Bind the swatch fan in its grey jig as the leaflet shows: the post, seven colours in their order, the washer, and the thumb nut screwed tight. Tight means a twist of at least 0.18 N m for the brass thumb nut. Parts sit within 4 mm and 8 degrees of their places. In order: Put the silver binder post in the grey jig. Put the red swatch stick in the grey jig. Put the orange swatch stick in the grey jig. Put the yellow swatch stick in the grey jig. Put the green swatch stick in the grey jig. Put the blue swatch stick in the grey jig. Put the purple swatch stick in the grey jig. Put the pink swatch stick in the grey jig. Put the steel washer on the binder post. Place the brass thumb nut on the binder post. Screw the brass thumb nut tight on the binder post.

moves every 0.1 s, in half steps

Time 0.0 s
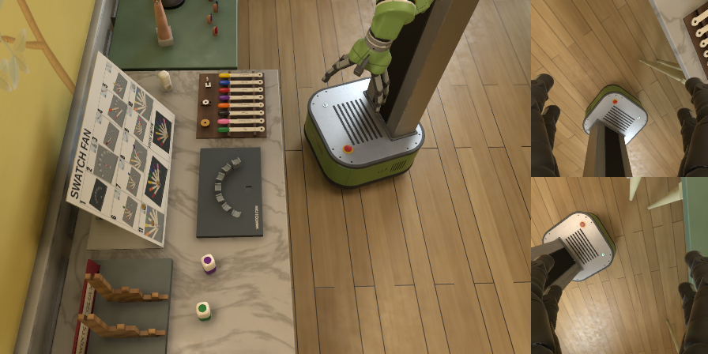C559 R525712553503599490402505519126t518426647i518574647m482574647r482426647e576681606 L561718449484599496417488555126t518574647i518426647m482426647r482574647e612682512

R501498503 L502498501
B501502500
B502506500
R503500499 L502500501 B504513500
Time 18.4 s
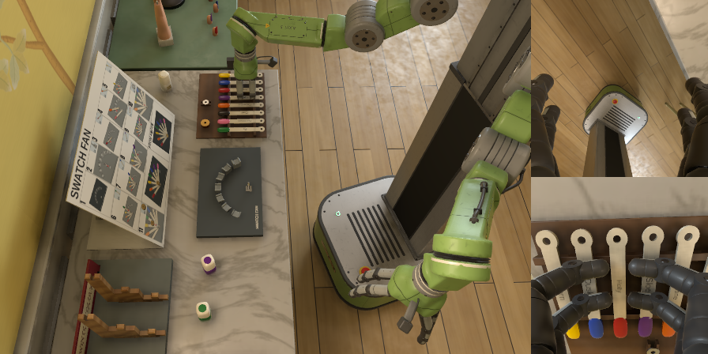C559 R491768491500600500503500400017t518484631i518516630m482516631r482484631e567695481 L566718312484599496417489555126t518574647i518426647m482426647r482574647e616682375

R500500500
Rt500504500i500497500m500497500r500503500
Rt500505500i500495500m500495500r500505500
Rt500505500r500505500
Rt500504500i500495500m500495500r500505500
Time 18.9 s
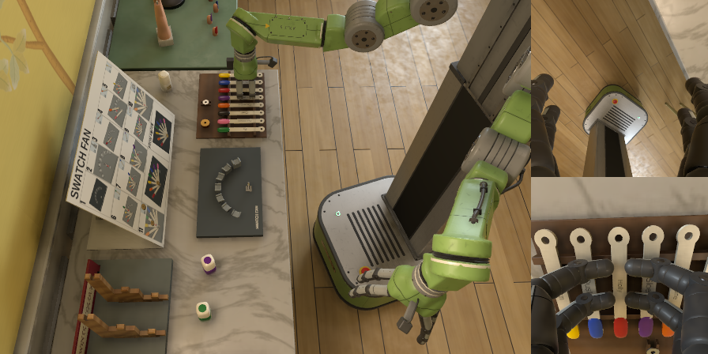C559 R491768491500600500503500400009t518488631i518513631m482513631r482488631e567695481 L565718312484599496417489555126t518574647i518426647m482426647r482574647e616682375

Rt500499500i500499500m500499500r500501500
Rt500501498i500495497m500495497r500505497
Rt500502497i500494496m500494496r500506496
hold
Rt500503498r500507496
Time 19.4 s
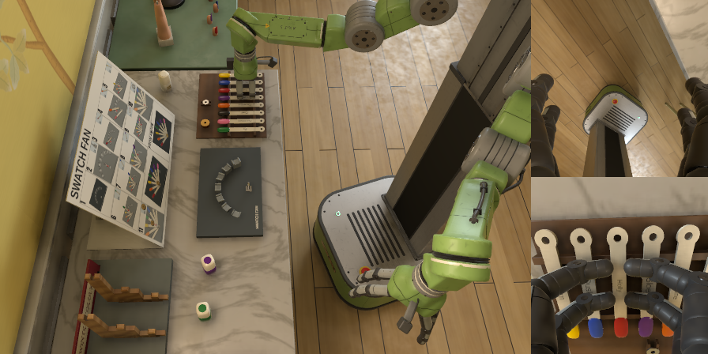C559 R491768491500600500503500400008t518488630i518512631m482512631r482488631e567695481 L565718312484599496417489555126t518574647i518426647m482426647r482574647e616682375

Rt500504498i500493497m500493496r500508496
Ri500493496m500492495r500509495
R502496501t500505497i500492495m500491495
R502484501i500491495m500490495r500510494
R501468498501498503500t500506496i500490494m500489494r500511493
R502450486500490509500i500489494r500512493
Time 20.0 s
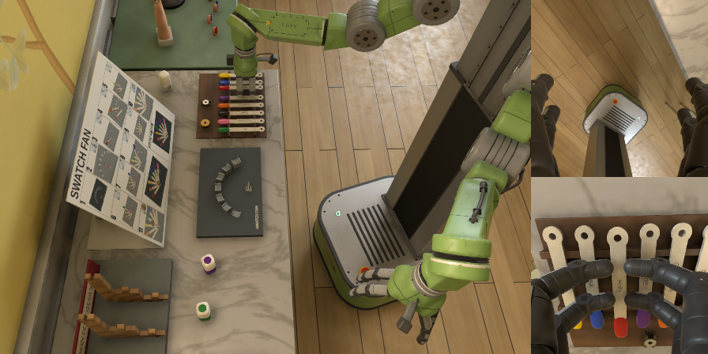C559 R491765491499600500503500400008t518488630i518512630m482512631r482488631e568695480 L565718312484599496417489555126t518574647i518426647m482426647r482574647e616682375

R502438468501480516500
R502442444501472521500
R501454421499470522500
R500470405497468521500
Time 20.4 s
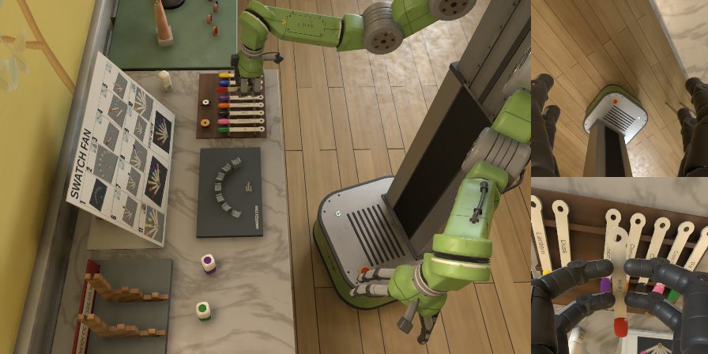C559 R491753477484599499523503403008t518488630i518512630m482512631r482488631e577694478 L566718312484599496417489555126t518574647i518426647m482426647r482574647e616682375

R498484400497466521500
R500492396496466518500
R501494394496466514500
R501494393495464511500
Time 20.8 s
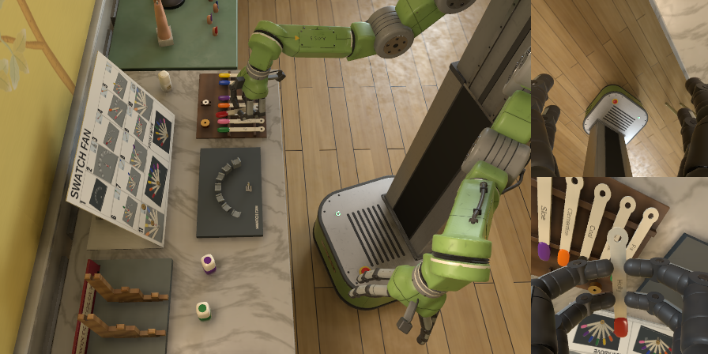C559 R490751454474596492546505412008t518488630i518512630m482512631r482488631e582696476 L565718312484599496417489555126t518574647i518426647m482426647r482574647e616682375

R500494392496464509500
R501498393496464505500
R501498394497464501500e472494480
R501498394500464500500e462490473
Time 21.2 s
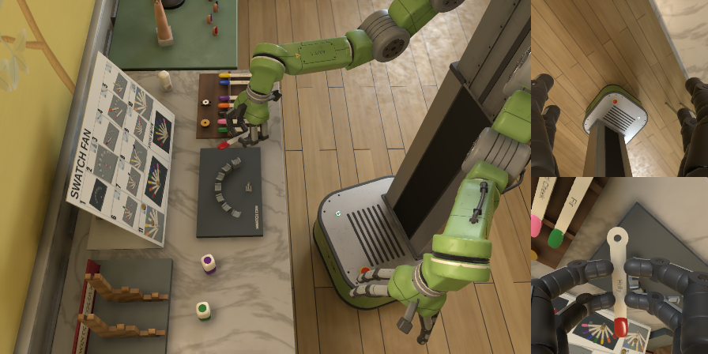C559 R490750431474595484568506427008t518488630i518512630m482512631r482488631e578696473 L565718312484599496417489555126t518574647i518426647m482426647r482574647e616682375

R501500393502464496500e455488464
R501502393503464493500e446486455
R501502394504464491500e439482445
R500506401507466490500e437476440
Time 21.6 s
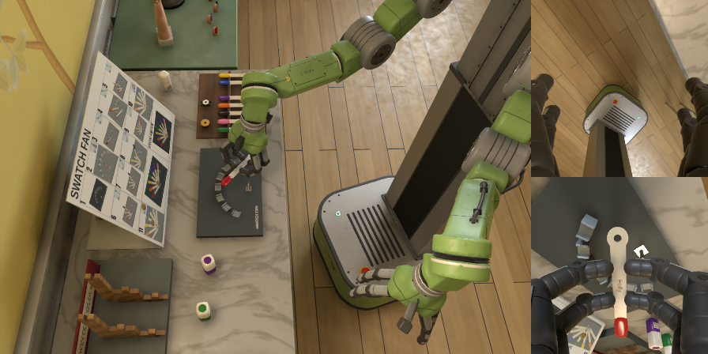C559 R490751409484597482584505447008t518488630i518512630m482512631r482488631e567693463 L566718312484599496417489555126t518574647i518426647m482426647r482574647e616682375

R502512410508468488500e440472439
R503516431505476489500
R504520453504482491500
R502522477503490495500
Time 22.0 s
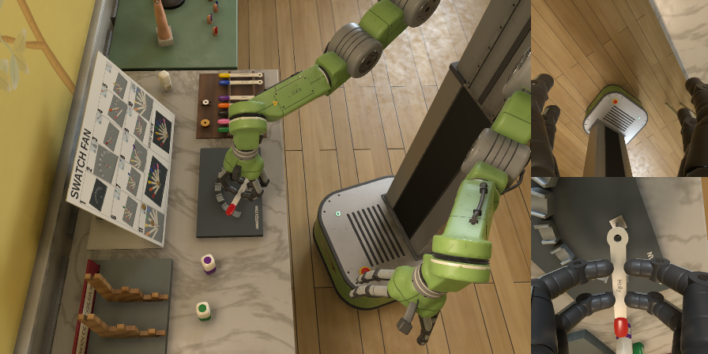C559 R491755395494599486592500462008t518488630i518512630m482512631r482488631e557688452 L565718312484599496417489555126t518574647i518426647m482426647r482574647e616682375

R501520494501496498500
R502512501
hold
hold
hold
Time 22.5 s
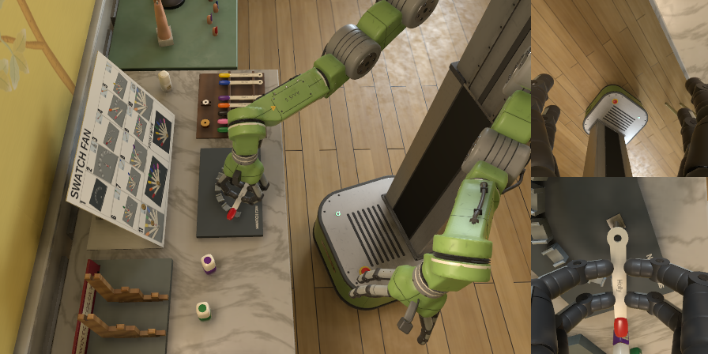C559 R491758394494599486593500462008t518488630i518512630m482512631r482488631e555688451 L566718312484599496417489555126t518574647i518426647m482426647r482574647e616682375

hold
hold
R500500504
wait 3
R499500502
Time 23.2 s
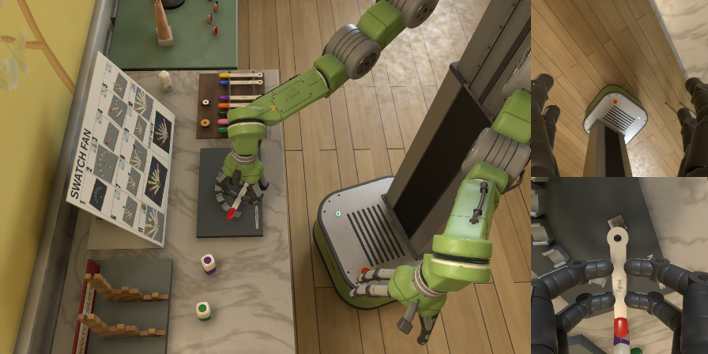C559 R491758395494599486593500462008t518488630i518512630m482512631r482488631e555688451 L566718312484599496417489555126t518574647i518426647m482426647r482574647e616682375

hold
R499504502
R501506503
R501508503
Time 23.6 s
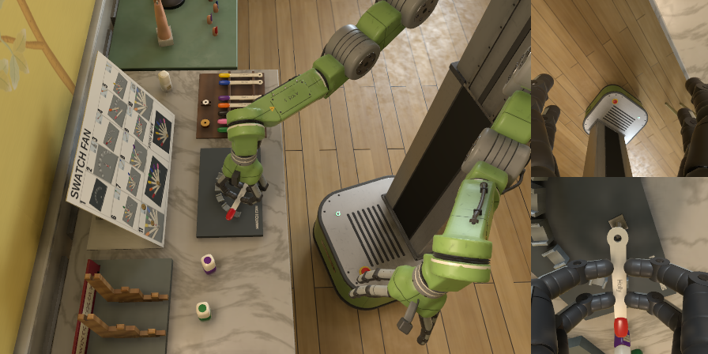C559 R490759395494599486593500462008t518488630i518512630m482512631r482488631e555688451 L566718312484599496417489555126t518574647i518426647m482426647r482574647e616682375

R503508504
R503508504
R503508504
R501510503501500498500
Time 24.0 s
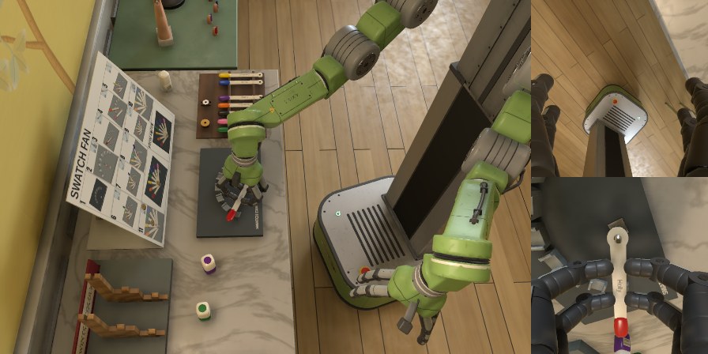C559 R491761395494599486593500462008t518488630i518512630m482512631r482488631e555689451 L566718312484599496417489555126t518574647i518426647m482426647r482574647e616682375

R500510500503500499500
hold
hold
hold
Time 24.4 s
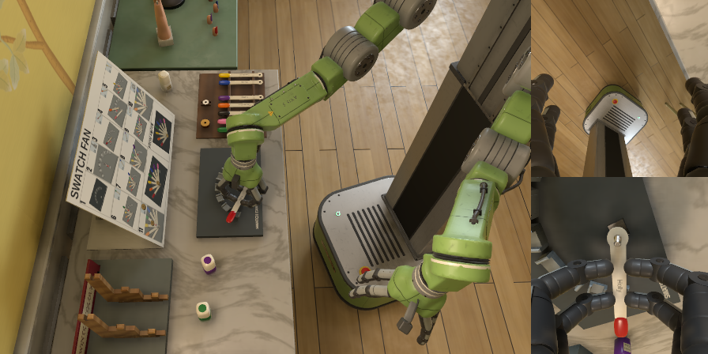C559 R490762395495599487593500462008t518488630i518512630m482512631r482488631e554688450 L565718312484599496417489555126t518574647i518426647m482426647r482574647e616682375

R503494504
R503488504497500501500
hold
R501498503
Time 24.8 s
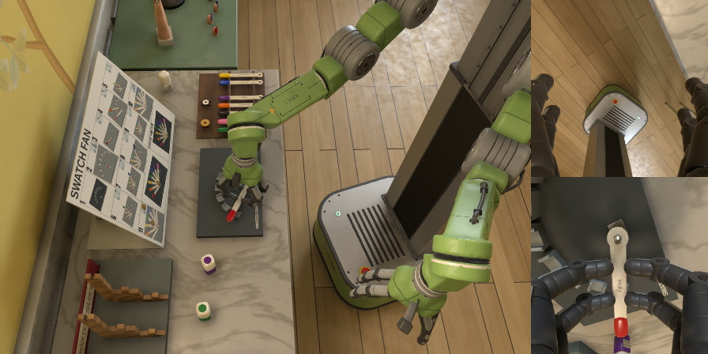C559 R491761395494599486593500462008t518488630i518512631m482512631r482488631e555689451 L566718312484599496417489555126t518574647i518426647m482426647r482574647e616682375

R501504503
R502508501503500499500
hold
hold
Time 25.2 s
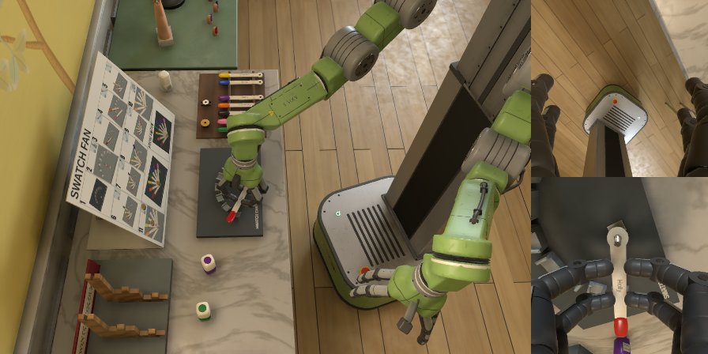C559 R491762395495599487593500462008t518488630i518512631m482512631r482488631e554688450 L566718312484599496417489555126t518574647i518426647m482426647r482574647e616682375

hold
hold
R501494503497500501500
R501490503
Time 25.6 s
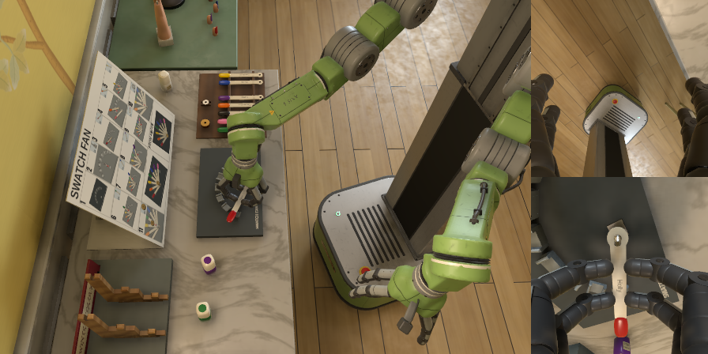C559 R491762395494599486593500462008t518488630i518512631m482512631r482488631e555689450 L566718312484599496417489555126t518574647i518426647m482426647r482574647e616682375

R501492503497500501500
hold
R501504503501500498500
R499508502503500499500
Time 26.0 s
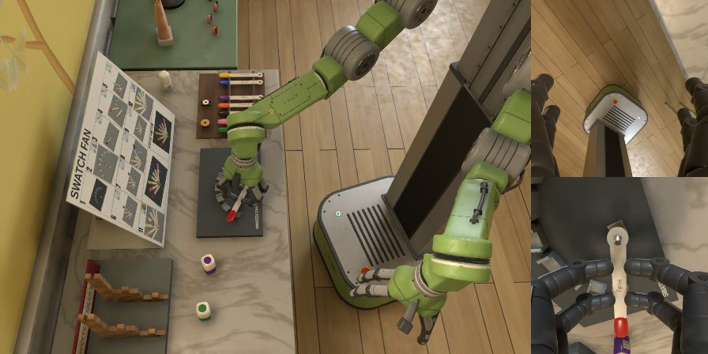C559 R491762395495599486593500462008t518488630i518512631m482512631r482488631e555689451 L566718312484599496417489555126t518574647i518426647m482426647r482574647e616682375

hold
R502500501
hold
hold
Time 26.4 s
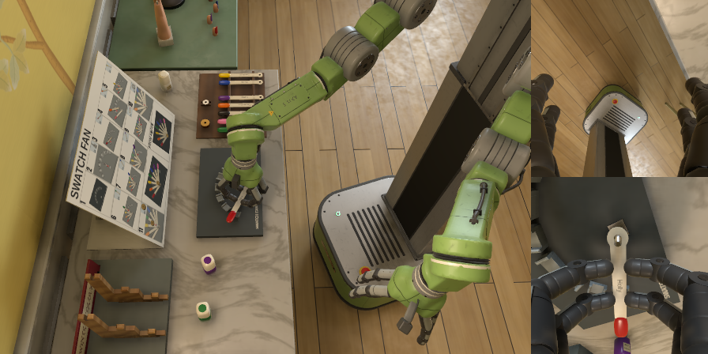C559 R491762395495599487593500462008t518488630i518512631m482512631r482488631e554689450 L566718312484599496417489555126t518574647i518426647m482426647r482574647e616682375

R503494504
R503490504497500501500
R501492503
hold
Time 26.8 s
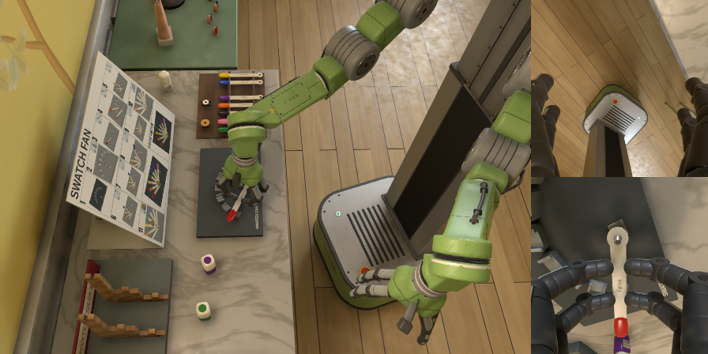C559 R491761395494599486593500462008t518488630i518512631m482512631r482488631e555689451 L566718312484599496417489555126t518574647i518426647m482426647r482574647e616682375

R502502501
R502508501503500499500
hold
hold
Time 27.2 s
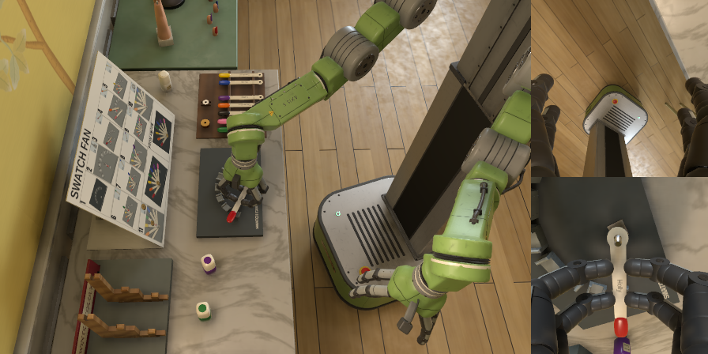C559 R491762395495599487593500462008t518488630i518512631m482512631r482488631e554689450 L565718312484599496417489555126t518574647i518426647m482426647r482574647e616682375

hold
R501502503503500499500
R501506503t500506497m500488493
R502504501503500499500
hold
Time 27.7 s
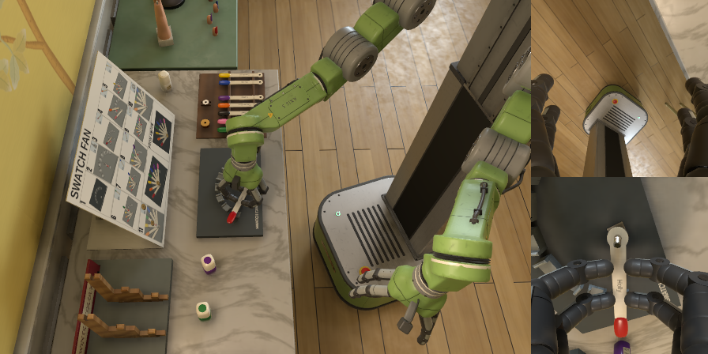C559 R491763395495599489593500462008t518488630i518512631m482512631r482488631e554688449 L566718312484599496417489555126t518574647i518426647m482426647r482574647e616682375

hold
hold
R499510502506500496500
R500520500513500495500
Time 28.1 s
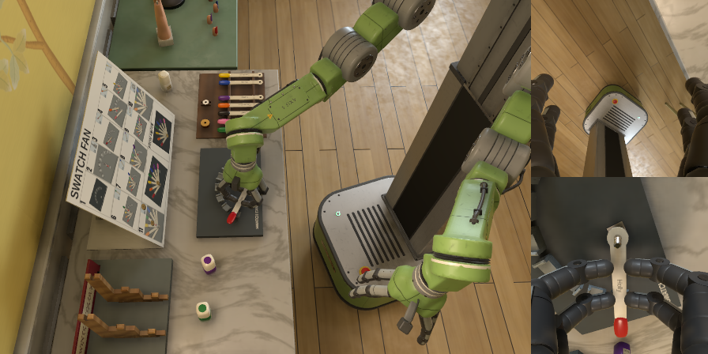C559 R491764395496600491592500462008t518488630i518512631m482512631r482488631e552687448 L566718312484599496417489555126t518574647i518426647m482426647r482574647e616682375

R501522498516500494500
R500518500513500495500
R499510502
R503502504
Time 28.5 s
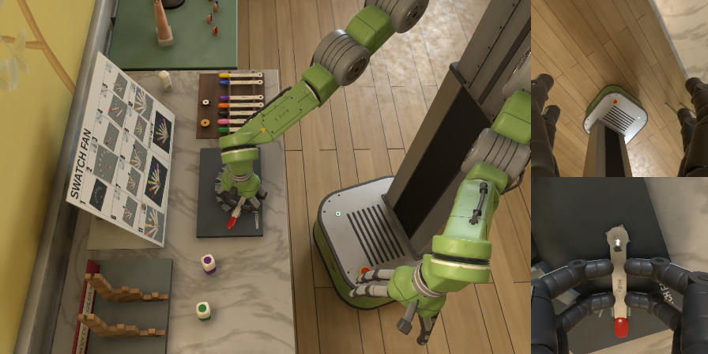C559 R491768395500600500592500462008t518488630i518512631m482512631r482488631e548684443 L565718312484599496417489555126t518574647i518426647m482426647r482574647e616682375

hold
hold
hold
Rt500505498i500492496m500491495r500510495
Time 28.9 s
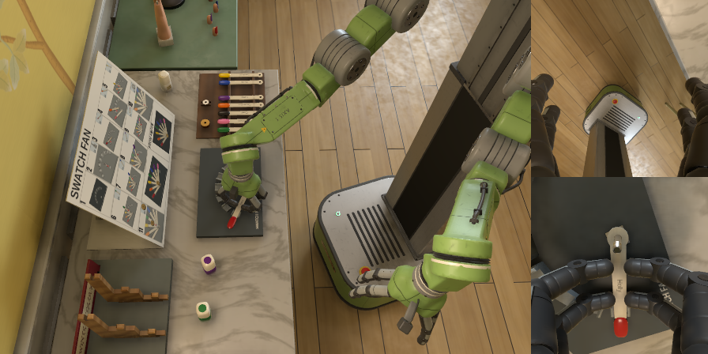C559 R491768395500600500593500462008t518488630i518512631m482512631r482488631e548684443 L566718312484599496417489555126t518574647i518426647m482426647r482574647e616682375

R502496501t500502499i500497498m500497498r500503498
R502494501t500499500i500501500m500501500r500499500
R501492503t500498500
R501478503499502502500t500497500i500503500m500503500r500497500
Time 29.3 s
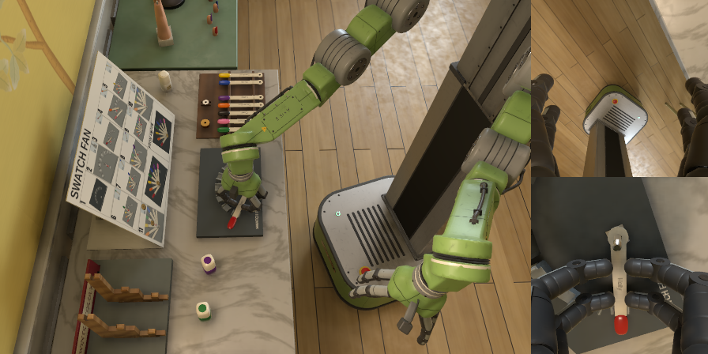C559 R491767395500600500592500462010t518486631i518513631m482513631r482487631e548684443 L566718312484599496417489555126t518574647i518426647m482426647r482574647e616682375

R500462504496506503500t500497500i500504500m500504500r500496500
R500450518491514509500
R501448536488524516500
R503462559485528517500
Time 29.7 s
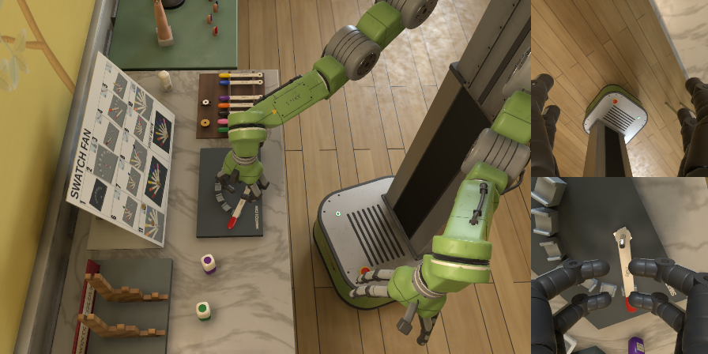C559 R490757399490599493587505450016t518484630i518516631m482516631r482484631e555687450 L566718312484599497417488555126t518574647i518426647m482426647r482574647e616682375

R503480574486530516500
R502494585486532516500
R503500588488534516500
R506502591489534515500
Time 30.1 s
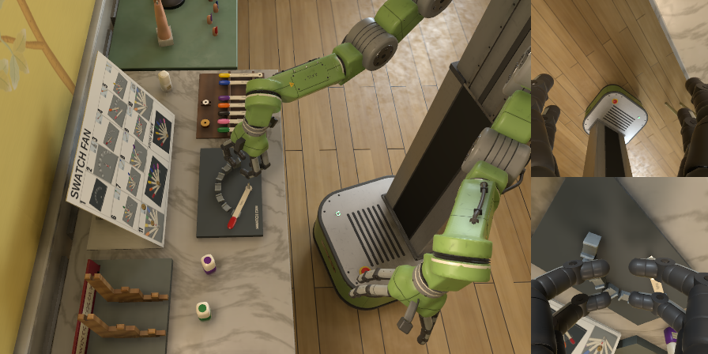C559 R490755417477596487572508431016t518484630i518516631m482516631r482483631e569694464 L566718312484599496417489555126t518574647i518426647m482426647r482574647e616682375

R505502593490536511500e560514550
R506504596491536509500e557510544
R505504599491536509500e556508537
R506506602493538506500e550508530
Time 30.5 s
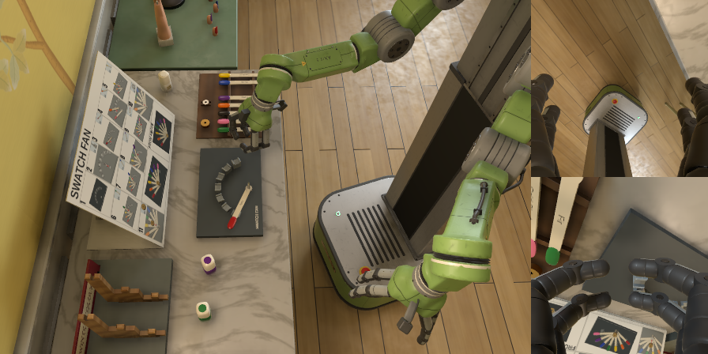C559 R491756437467594487551506414016t518484630i518516631m482516631r482483631e581697474 L566718312484599496417488555126t518574647i518426647m482426647r482574647e616682375

R506506602496538505500e543504522
R507506603497538501500
R508506601497538496500
R508506601496538494500
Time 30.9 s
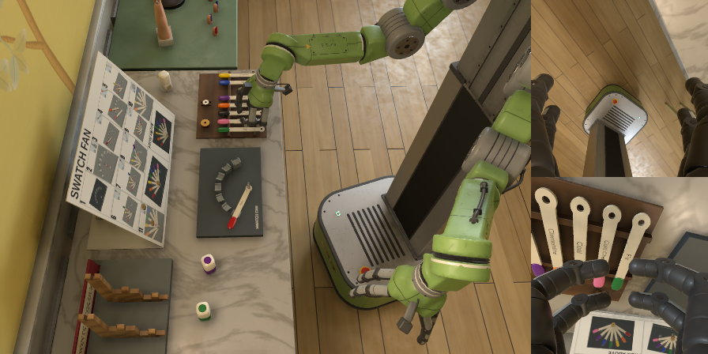C559 R492757459465594494525503403016t518484630i518516631m482516631r482483631e589698477 L566718312484599496417489555126t518574647i518426647m482426647r482574647e616682375

R506506596497536492500
R506506587498532490500
R505506569500526491500
R504504539501516494500
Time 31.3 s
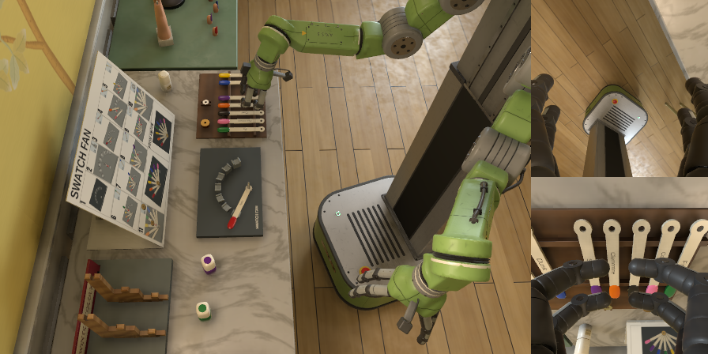C559 R493759475470595498504500400016t518484630i518516631m482516631r482483631e589698477 L565718312484599496417489555126t518574647i518426647m482426647r482574647e616682375

R502500514
hold
hold
hold
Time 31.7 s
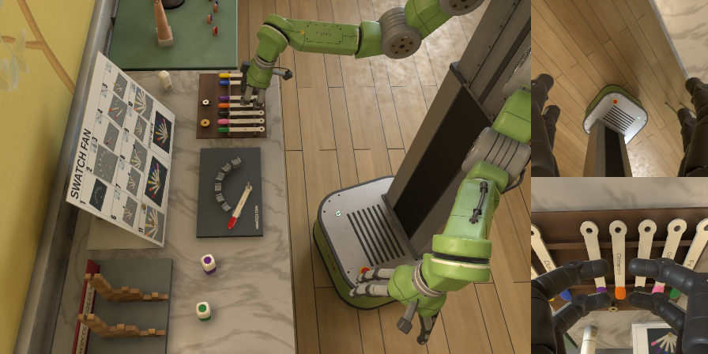C559 R493759476471596499503500400016t518484630i518516631m482516631r482483631e588698477 L565718312484599496417489555126t518574647i518426647m482426647r482574647e616682375

hold
hold
R503500499
hold
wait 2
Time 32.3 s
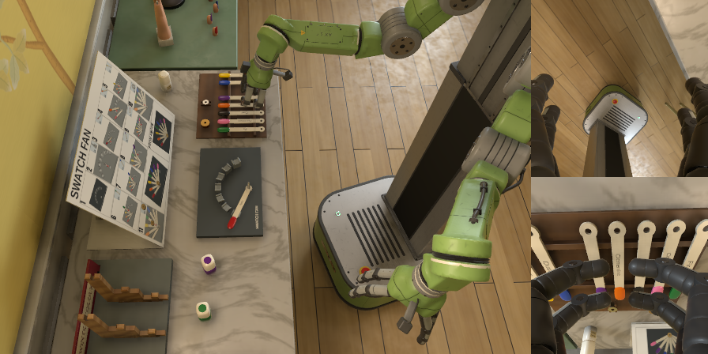C559 R493759476471596499503500400016t518484630i518516631m482516631r482483631e589698477 L565718312484599496417489555126t518574647i518426647m482426647r482574647e616682375

R495508502499500488500
R490518502500500476500
R488524501501500470500
R491524500501500470500
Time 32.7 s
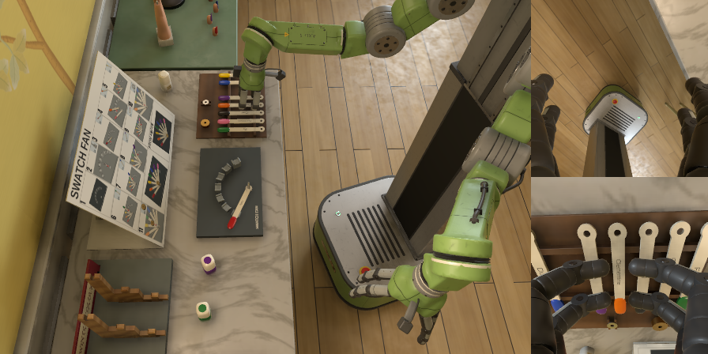C559 R492763476488599500503500400016t518484630i518516631m482516631r482483631e579697477 L566718312484599496417489555126t518574647i518426647m482426647r482574647e616682375

R495522502501500474500
R499520502500500480500
R504518502501500489500
R504514502
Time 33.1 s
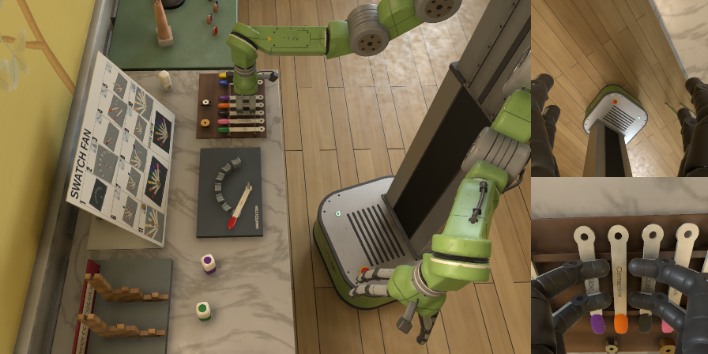C559 R492768476500600500503500400016t518484630i518516631m482516631r482483631e569695477 L565718312484599496417489555126t518574647i518426647m482426647r482574647e616682375

R503508499
R500502500500500500500
hold
hold
R502500501t500506500i500495500m500495500r500505500
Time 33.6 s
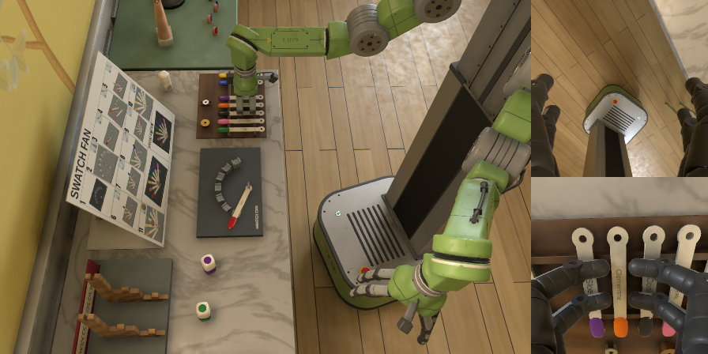C559 R492768476500600500503500400016t518484630i518516630m482516630r482484631e568696477 L566718312484599496417489555126t518574647i518426647m482426647r482574647e616682375

hold
Ri500495500m500495500r500505500
Rt500504500i500495500m500495500r500505500
Rt500499500i500499500m500499500r500501500
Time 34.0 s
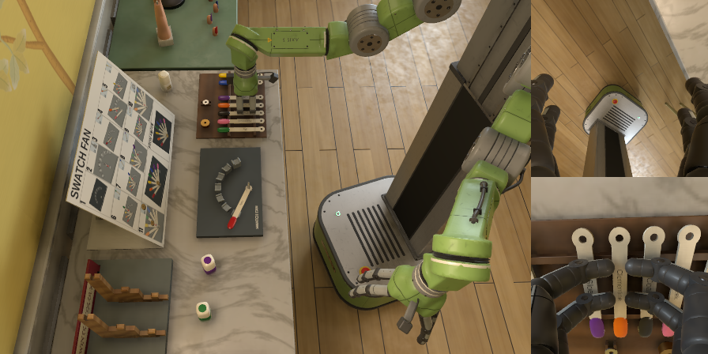C559 R492768476500600500503500400009t518488631i518513631m482513631r482488631e568696477 L566718312484599496417489555126t518574647i518426647m482426647r482574647e616682375

Rt500502498i500495497m500495497r500505497
Rt500504496i500491494m500491494r500509494
Rt500507495i500488493m500488493r500512493
Rr500512493
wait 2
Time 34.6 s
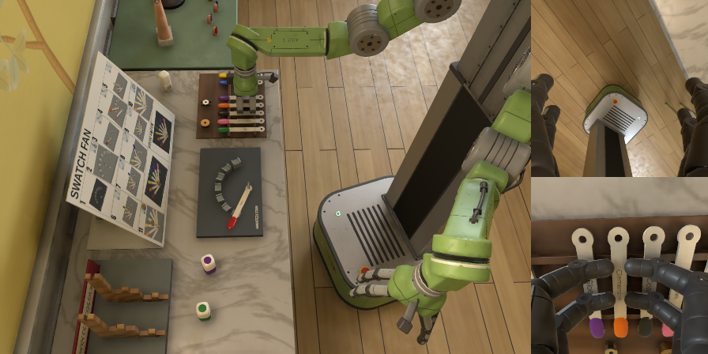C559 R492768476500600500503500400008t518488631i518512631m482512631r482488631e568696477 L566718312484599496417489555126t518574647i518426647m482426647r482574647e616682375

R502486501
R501468498499498502500
R501448489499492511500
R502440477498486519500
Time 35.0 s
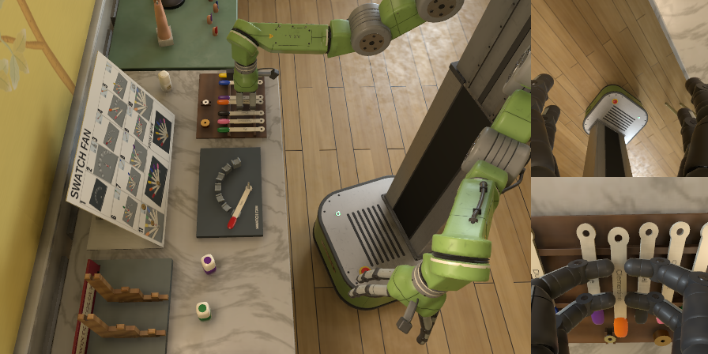C559 R491762475497600500506500400008t518488631i518512631m482512631r482488631e571695477 L565718312484599496417489555126t518574647i518426647m482426647r482574647e616682375

R502442453498480523500
R501450428497476525500
R498466409495474524500e534498494 Le500502500
R495480401493474521500
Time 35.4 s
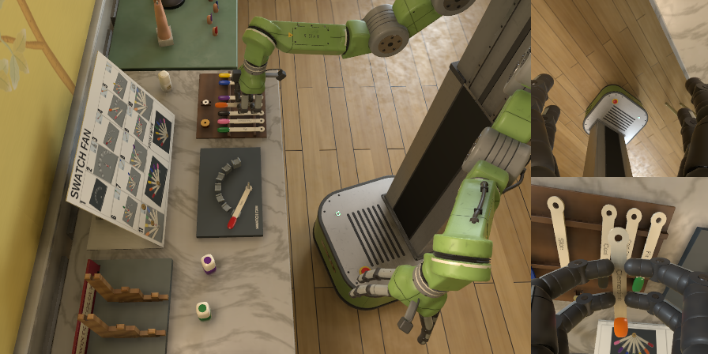C559 R491752461480598496522501402008t518488631i518512631m482512631r482488631e580695476 L566718312484599496417489555126t518574647i518426647m482426647r482574647e616682375

R494490398492474518500
R496494399493474515500
R496494399496474509500
R496496399497472505500
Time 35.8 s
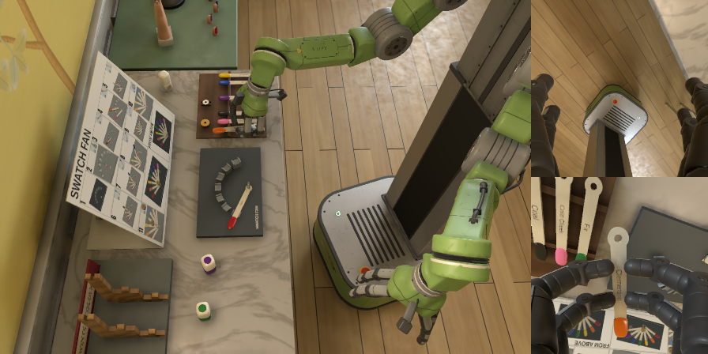C559 R490750442471595489538500407008t518488631i518512631m482512631r482488631e579695474 L565718312484599496417489555126t518574647i518426647m482426647r482574647e616682375

R496498399497472501500
R497500397499472497500
R494500398503474493500
R494504400507474490500
